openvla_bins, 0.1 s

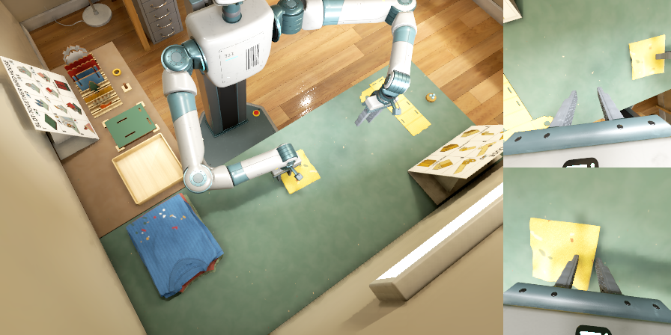R 143 35 1513, 5 32 95, -89 45 -11, 42. L 478 -199 1447, -17 41 90, -91 29 -30, 50. Base. Camera 1452, 1 -35 -94

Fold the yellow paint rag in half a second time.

128 129 130 128 128 128 84 128 128 128 128 128 128 99 128 128 128
